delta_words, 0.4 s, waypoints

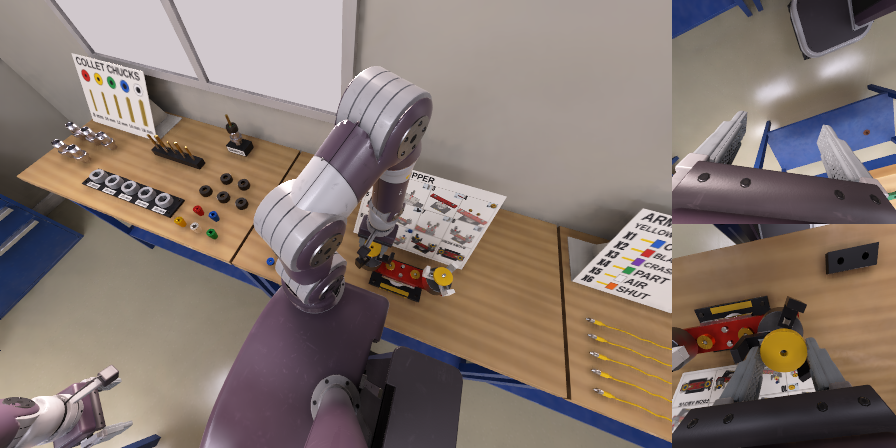R 110 675 305, -1 100 0, -93 -1 36, 54. L -497 684 -86, 0 100 0, 60 0 -80, 89. Base. Head -69 61. Camera 866, 0 87 49, 100 0 0

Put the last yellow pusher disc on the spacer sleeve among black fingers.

R right 4 down 4 near 2 tipaway 0 close 10 L down 1 away 1 ccw 1 B500500500
